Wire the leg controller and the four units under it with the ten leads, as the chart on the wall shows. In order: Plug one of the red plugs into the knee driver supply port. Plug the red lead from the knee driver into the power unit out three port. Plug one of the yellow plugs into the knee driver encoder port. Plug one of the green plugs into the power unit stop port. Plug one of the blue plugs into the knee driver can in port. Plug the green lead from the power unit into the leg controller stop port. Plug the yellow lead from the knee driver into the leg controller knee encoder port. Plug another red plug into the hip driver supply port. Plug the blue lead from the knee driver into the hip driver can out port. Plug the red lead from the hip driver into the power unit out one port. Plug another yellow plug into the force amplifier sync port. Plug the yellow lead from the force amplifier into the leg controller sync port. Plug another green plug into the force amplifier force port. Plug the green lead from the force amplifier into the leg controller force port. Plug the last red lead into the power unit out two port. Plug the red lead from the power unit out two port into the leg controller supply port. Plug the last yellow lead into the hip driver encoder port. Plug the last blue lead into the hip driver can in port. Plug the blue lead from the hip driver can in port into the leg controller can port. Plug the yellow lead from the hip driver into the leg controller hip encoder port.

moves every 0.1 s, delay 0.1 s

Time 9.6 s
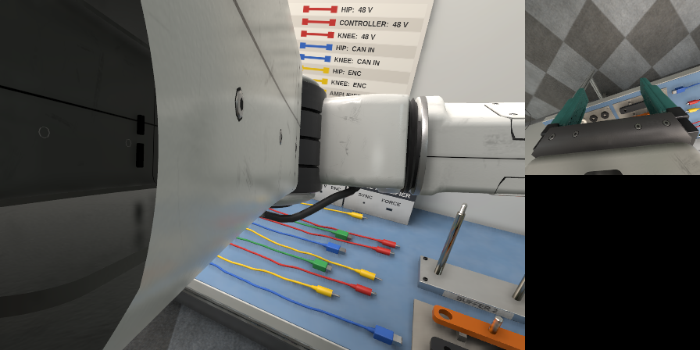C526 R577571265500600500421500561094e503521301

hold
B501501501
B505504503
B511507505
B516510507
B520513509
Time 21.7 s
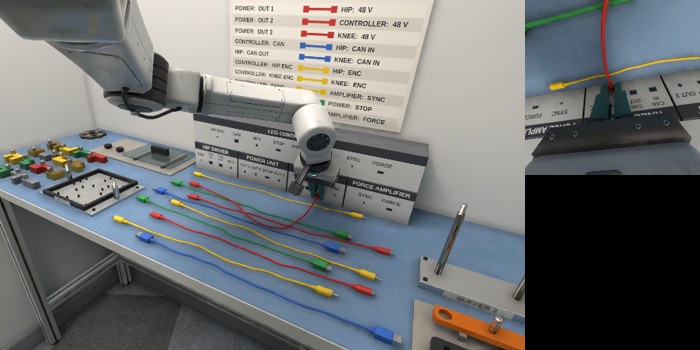C526 R543596414522587544411500545012e451523376

R505500509
R506500510
R505499508
R504499508
R504499507
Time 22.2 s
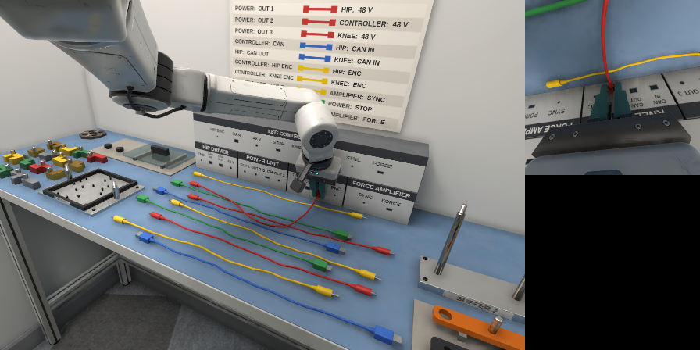C526 R544596415521588543410500545012e453523376

R502499504503500498500
R500499500
R500499499
hold
hold
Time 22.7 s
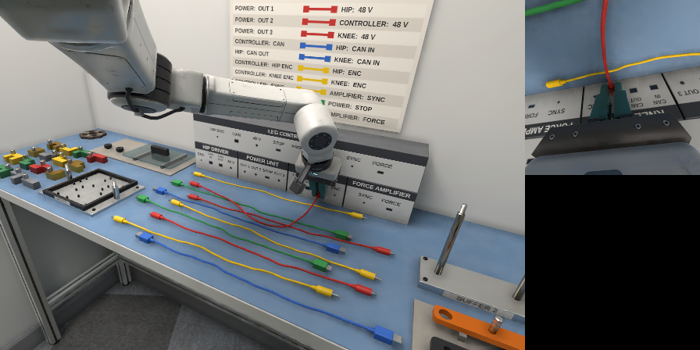C526 R544596416522587545411500545012e452523376

R501499500500500500511
hold
hold
hold
hold
hold
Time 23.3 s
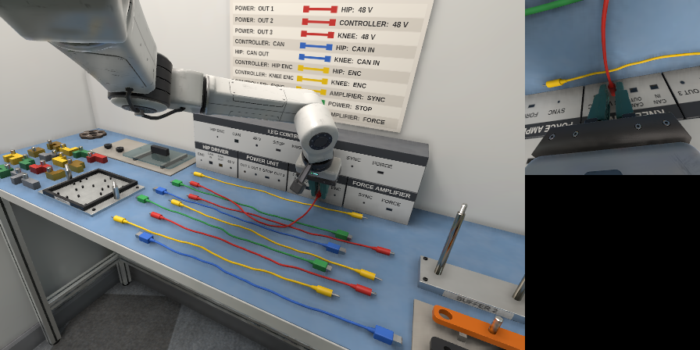C526 R544596416522587545410500545020e452523376

R498495498e498496501
R496486496500499500500e495491503
R492482493500495500500
R487485489500489500500
R482489486500484500500
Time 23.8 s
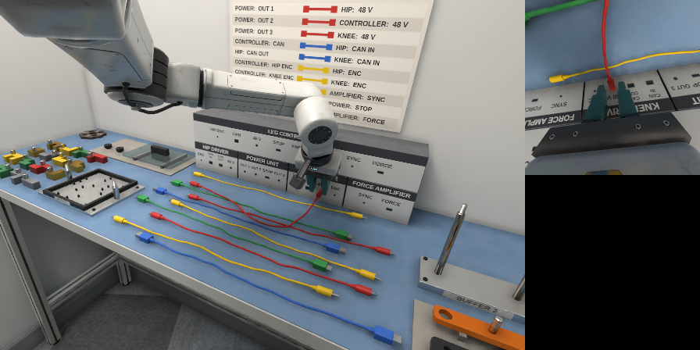C526 R543591414521587545409500542023e450521377

R480491485500481500500
R479493484500481500500
R478495483500481500500e496506496
R477496484500480501500e497506496
R477496485500480501500e498507495
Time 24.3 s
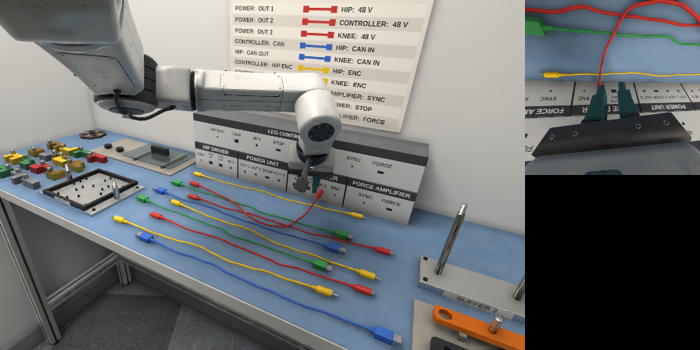C526 R533587406506587550401501512023e446524374

R476496486500480500500e496508494
R475497488500481500500
R474497491500481501500
R473497494500480501500
R472498497500480500500
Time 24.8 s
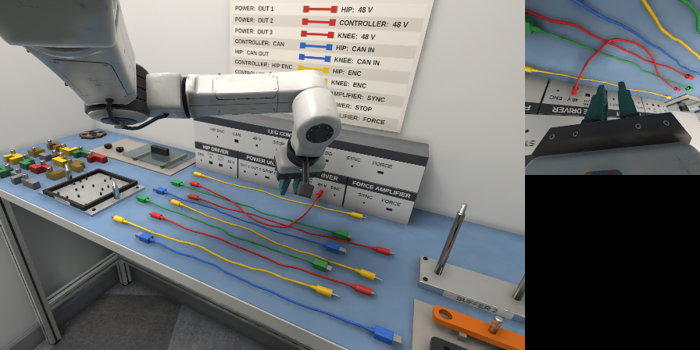C526 R520585399489587549403500477023e444528371

R472499501500481500500
R472500503500481501500e491504495
R472501505500481501500e492495500
R473502505500480500500e492486505
R474505505500480500500e493481508
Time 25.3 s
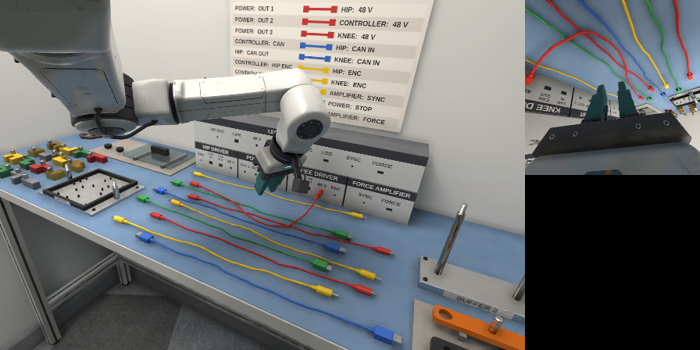C526 R505585399472587542417500445023e439530367

R478509504500482500500e496484507
R483512503500485500500e499489506
R490511501500490500500e501493504
R496506500
hold
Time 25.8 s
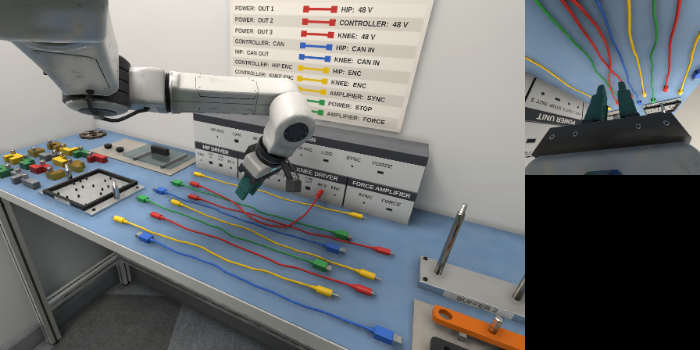C526 R495590400461586532436500423023e437524370

hold
R493499507500499500500
R485497514
R478496522500498500500
R474495526500498500500e483490497
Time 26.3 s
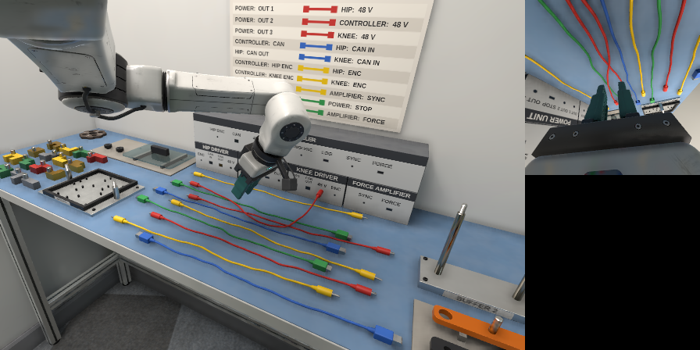C526 R492590403461586532438500422023e435522370

R471495529500498500500e482488497
R470494529500498500500e481488496
R471495528e484489496
R471495528500498500500e487490497
R470495529500498500500e488491497
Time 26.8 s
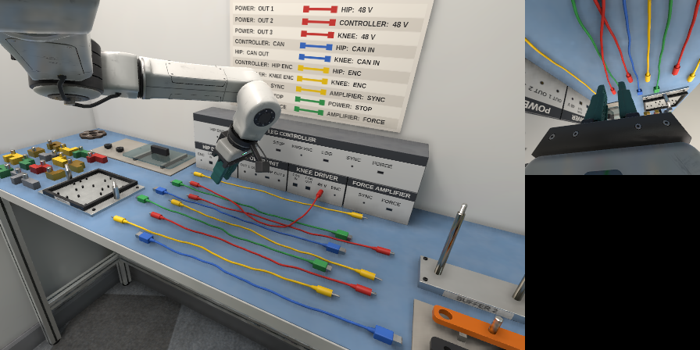C526 R477587417460587530440500420023e426517368

R471496529500498500500e490493497
R471499528500498500500e492494497
R473503526e495497498
R480509519501498500500e498501498
R488512511
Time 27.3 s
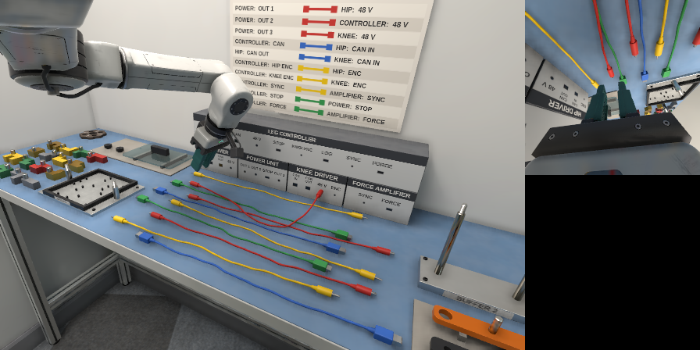C526 R461587431459587528443499418023e422514366

R495509504500499500500
hold
hold
hold
hold
R501510500500499500496
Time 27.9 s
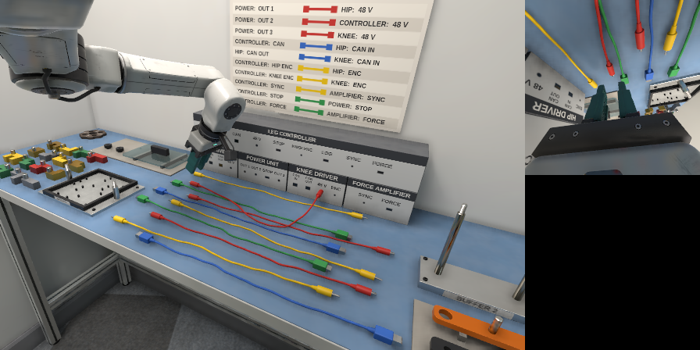C526 R458590434458587528445500417023e422515366

R501520500500498500500
R502525499500498500500
R501522499501498500500
R501517499
R500511499500499500500
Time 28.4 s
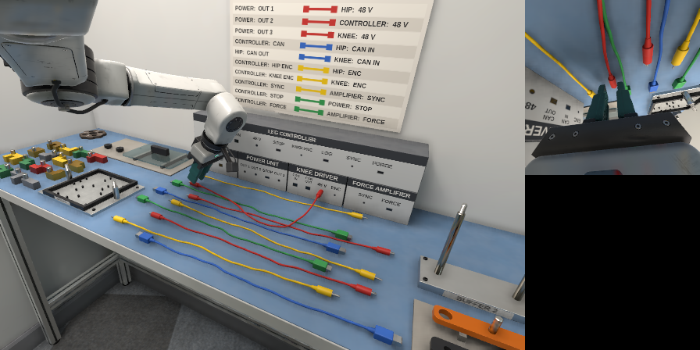C526 R459599434457587526447500415019e425520366

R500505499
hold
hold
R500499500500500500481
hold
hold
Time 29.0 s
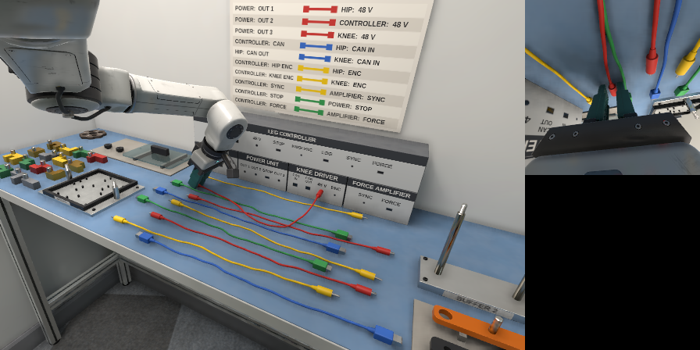C526 R459602433457587526448500415019e426522365

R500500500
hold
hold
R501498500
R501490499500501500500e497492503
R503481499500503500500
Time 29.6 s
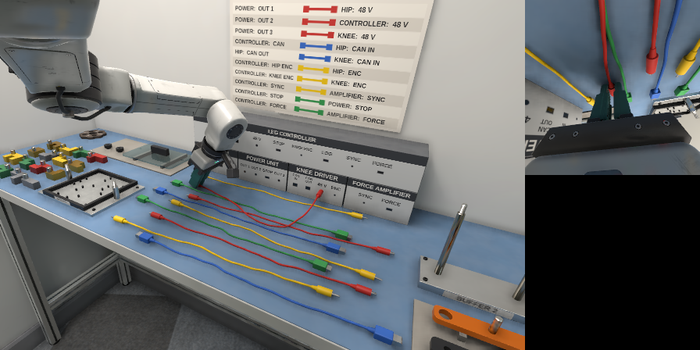C526 R459602433457587526448500415011e426522365

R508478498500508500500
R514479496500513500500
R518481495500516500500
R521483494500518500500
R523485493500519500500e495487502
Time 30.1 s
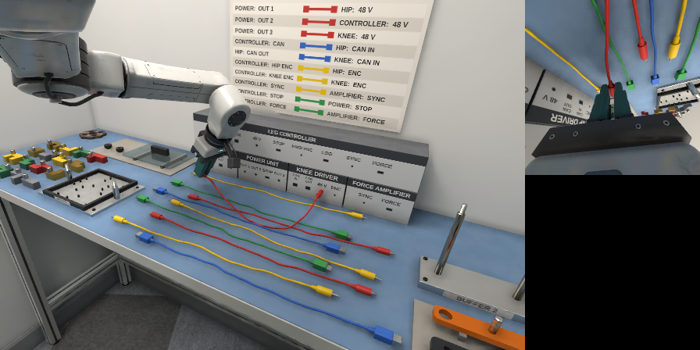C526 R464592432462586533434500425012e422516366

R524487493500519500500e496486503
R525490492500518500500
R526492491500518500500
R527494491499519500500
R527496492499519500500
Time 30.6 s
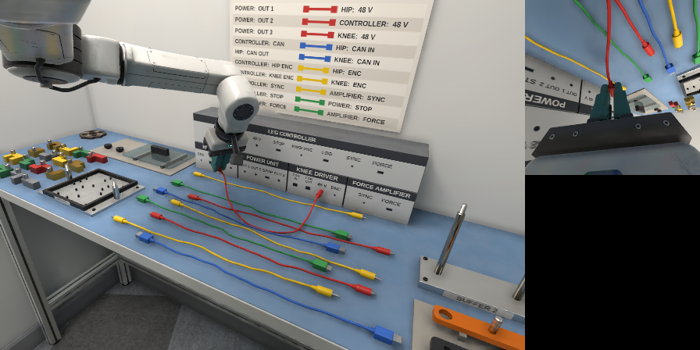C526 R477586429475586544413500451011e421511367

R527498491500518500500e503494504
R528498491500518499500
R528500491500518499500
R528502491500519500500
R528503491500519500500
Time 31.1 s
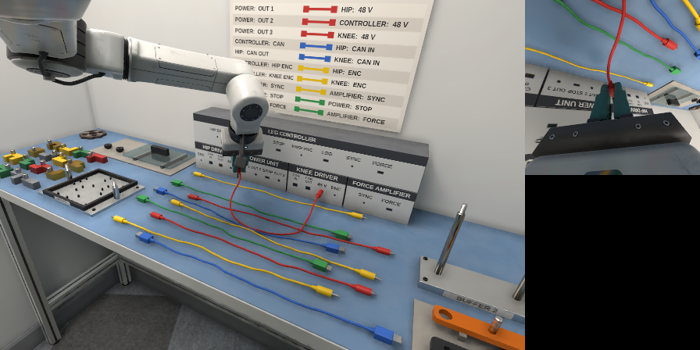C526 R491585425491587549402500482011e422509369

R528504492500519500500e507497505
R526508494500518500500e508498505
R525512496500518500500e509501505
R523516499500518499500e509503504
R520518502500519499500
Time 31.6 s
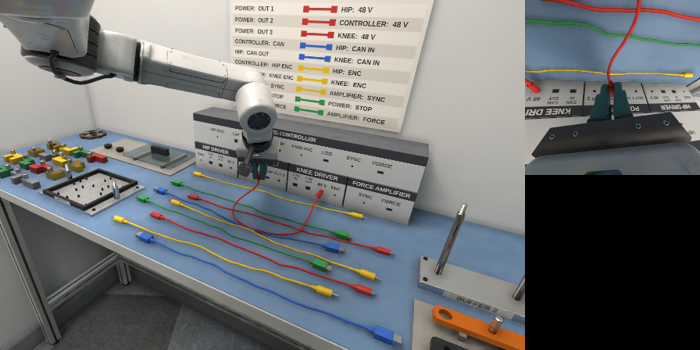C526 R506588422507587549401500516011e426508371

R517516505500518500500
R515513507500516500500
R511507508500511500500
R506502507500506500500
R503499504
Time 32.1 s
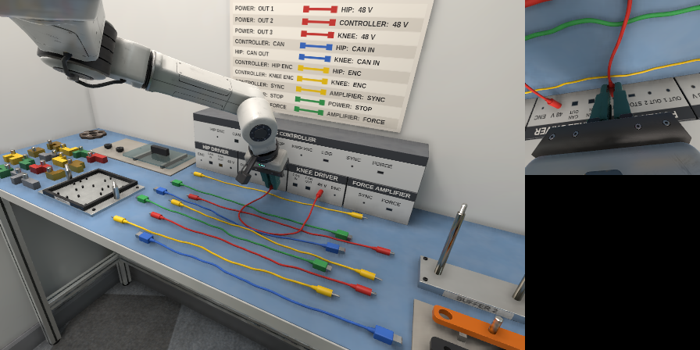C526 R514596425521587545410500543011e431509374

hold
hold
hold
hold
R500500500497500502500
R500501500493500503500
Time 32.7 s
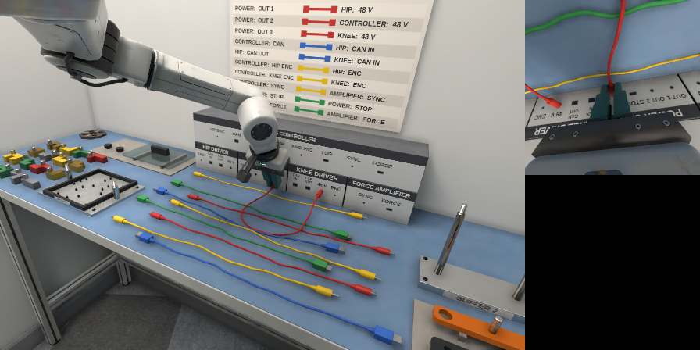C526 R515596426522587544411500545011e431509374

R500500501491500504500
R500500501492500504500e511491507
R501499501495500503500
R502500502
R502499503
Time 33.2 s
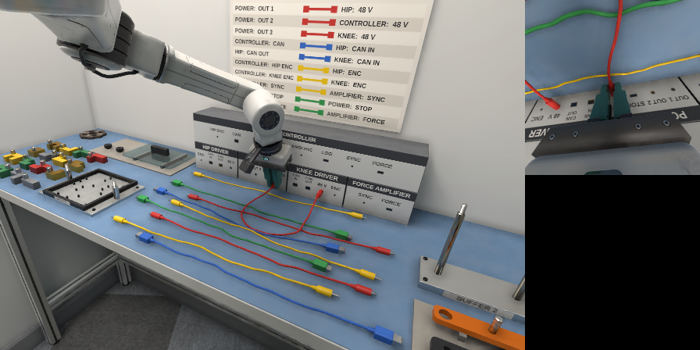C526 R515596426517593533411500545011e436506377

R502499504
R502499504
R502500504
hold
hold
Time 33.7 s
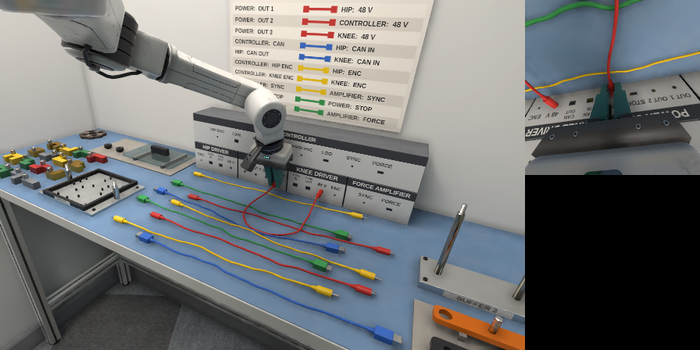C526 R516596428517593533411500545011e438506378

R500500500
R499500498
hold
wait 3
R500499501
R501499502
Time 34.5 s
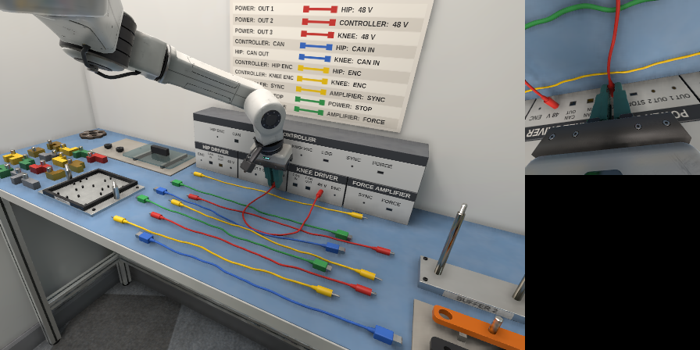C526 R515596427517593534411500545011e437506377

hold
R501499502
R501500502
hold
R501499502
R501500502
hold
R501500503
hold
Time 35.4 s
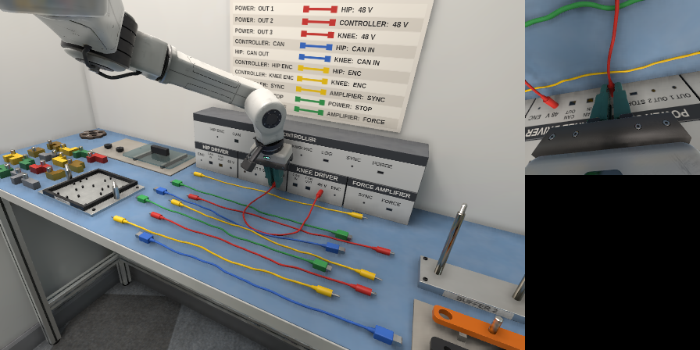C526 R516596428517593533411500545011e438506378

R501499503
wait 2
R501499503
R502499503500500499500
R502499504
R502499504500500500500
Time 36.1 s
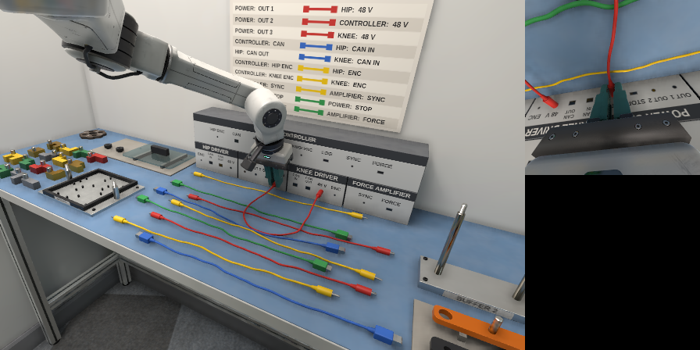C526 R516596428517593532411500545011e438506378

R501500503500500500500
R501500502500500500500
R501500502500500500500
R501499502499500500500
R502499503
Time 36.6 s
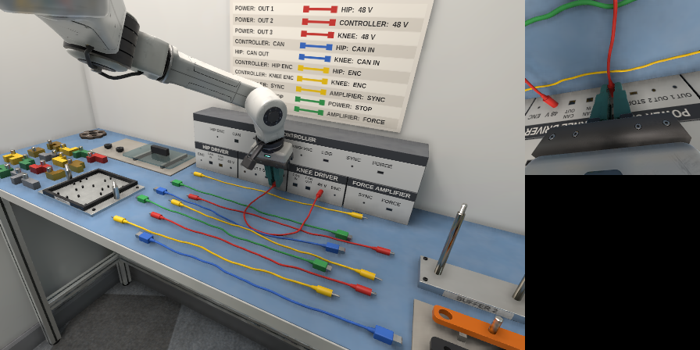C526 R516596428516594531411501545011e438506378

R502500503500500500500
hold
R502500503500500500500
R501499503
hold
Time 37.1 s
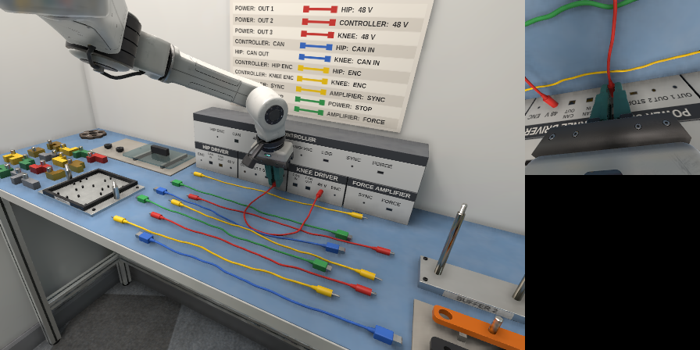C526 R516596428515595529411501545011e439506378

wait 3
R501500503
hold
R501498503
hold
R501499502
R502499502
R503498502
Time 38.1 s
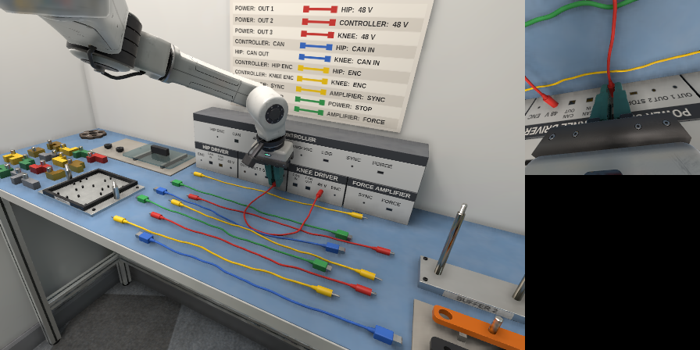C526 R516596428515595528411501545011e439506378

R502499502
R502500502
hold
R502501503
hold
R501501503
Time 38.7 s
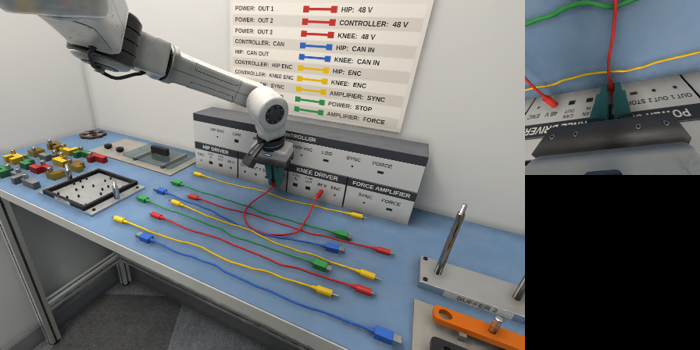C526 R516596428515595529411501545011e439507378

R500500503
hold
R500499503
R499498503
hold
R499497504
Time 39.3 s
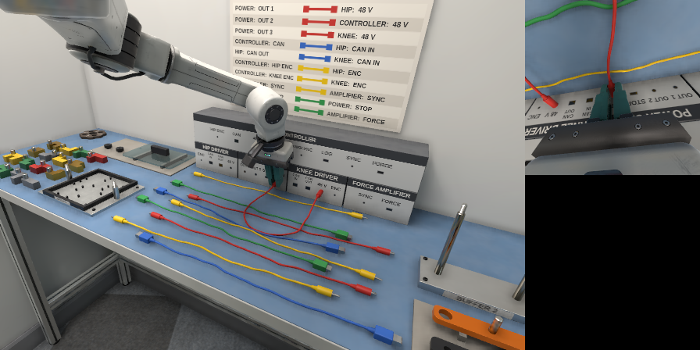C526 R516596428516595528411501546011e439507378

R500496504
R500495503
hold
R501497503
R501498503
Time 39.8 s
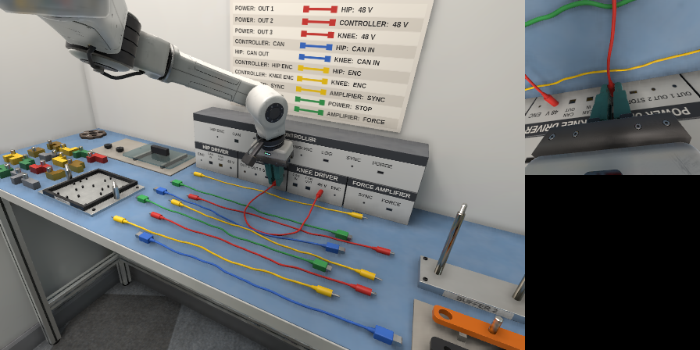C526 R516595428516595528411501545011e439506378

R502499503
R503499502
R503500502
R503501502
R504502502
R504503501
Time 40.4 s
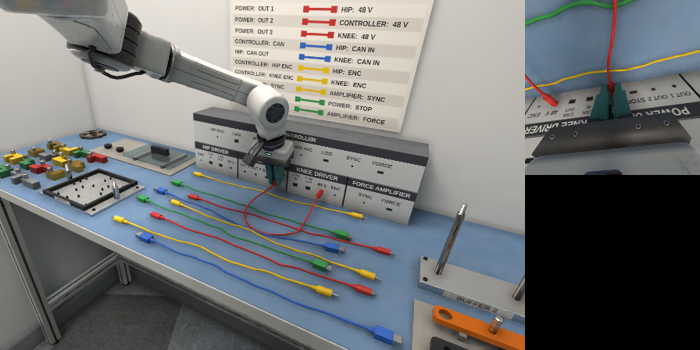C526 R516595428515595529411500545011e439506378

R504503501500501499500
R504503501
hold
R504501501
R503499501501501500500
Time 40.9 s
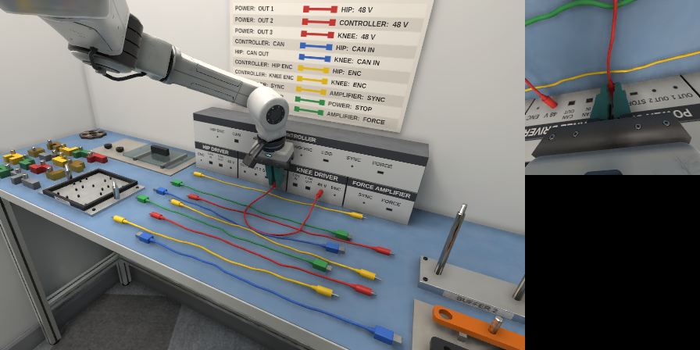C526 R516596428515595528411500545011e440507378

R502499501
R502499501502500501500
R502499502
hold
R502500502
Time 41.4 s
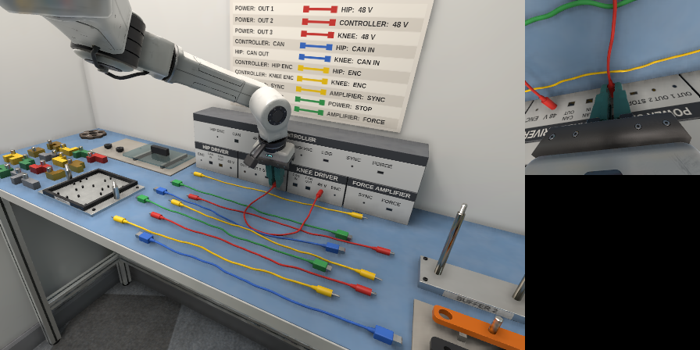C526 R516596428512595530411498545011e441506379

R501500503
hold
R500501504
R499500504
R498500504501500500500
R497500505
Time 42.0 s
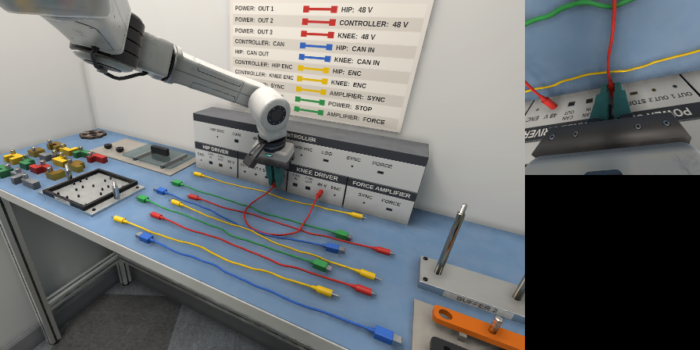C526 R516596428513595529411499545011e440507378

R496499505
R496499506
R495498506
R495497506
R495496507
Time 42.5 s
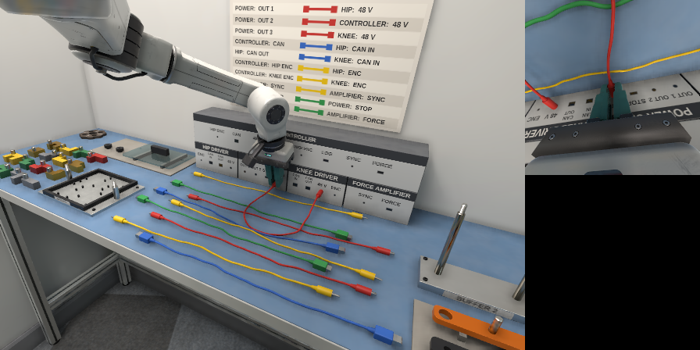C526 R516596428514595528411499547011e440507378

R497497506501498499500
R499498505500498497500
R501499503500499496500
R502499503500499496500
R503499502500499496500
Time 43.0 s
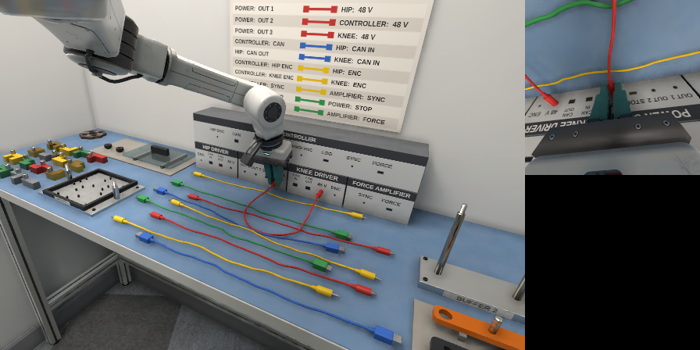C526 R516596428518595527411504546012e438508377

R503499502499499497500
R503499502
hold
hold
R502499502
hold
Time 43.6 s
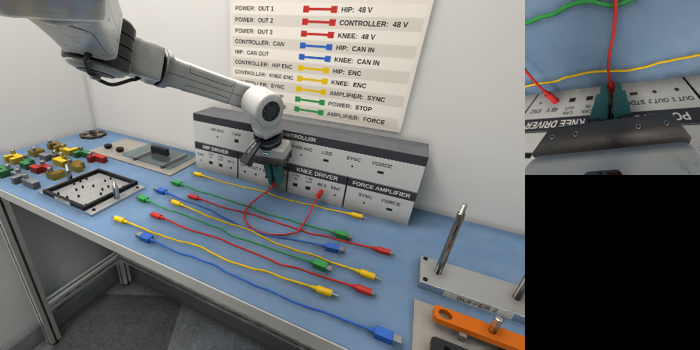C526 R516596428520595525411507545012e437509377

R502499502
R502499503502500500500
hold
R502498502
R502497502
R503497502
R503496502
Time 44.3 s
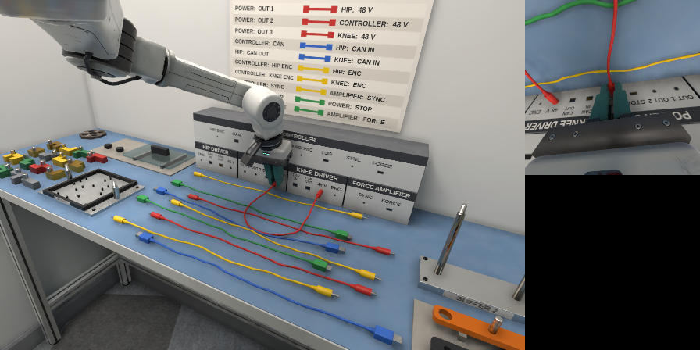C526 R516596428519595526411506545012e438509377

R504496502
R504496501
R505496501
R506497501
R506497500
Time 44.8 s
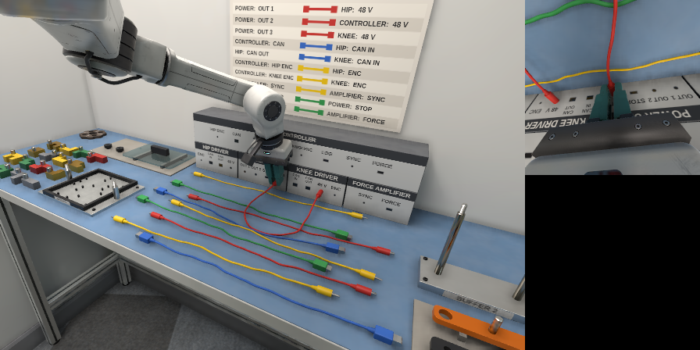C526 R516595428518595526410505544012e438508377

R507497500
R508498499
R509499499
R510499499
R509499499501502498500
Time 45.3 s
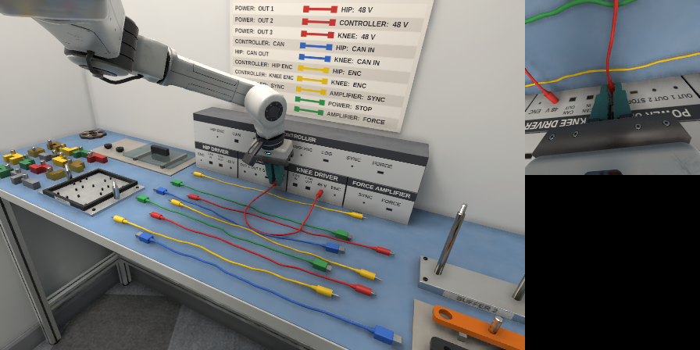C526 R516595428517595527410504544012e438508377

R506499500502502500500
R504499501503502502500
R502499502503502503500
R501499503503502503500
R500499503503501502500
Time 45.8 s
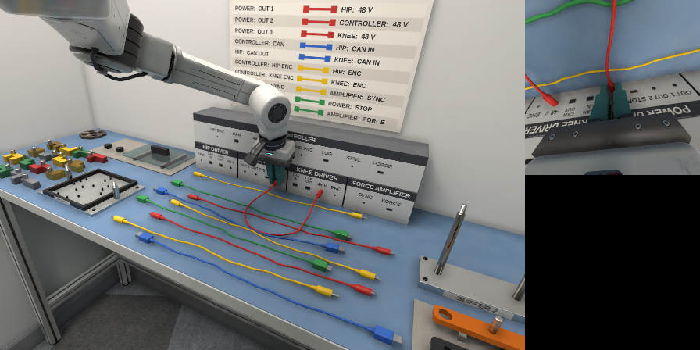C526 R516595428513595529411499545012e440507378

R499499503503500502500
R499499504
R499499504501500501500
hold
R500499503
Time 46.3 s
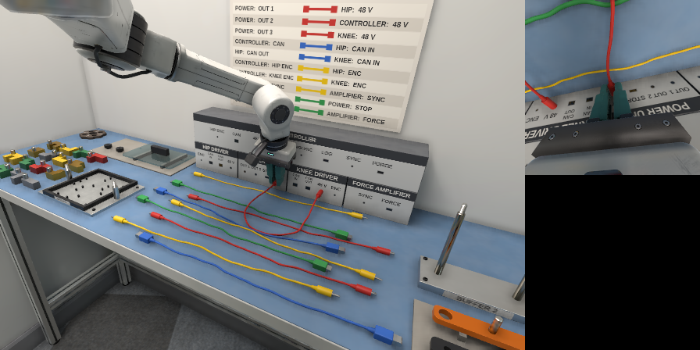C526 R516595428510595530411495546012e441506379

R500500503
R500501503
R500502503
R500503503
R500503503
R500503503
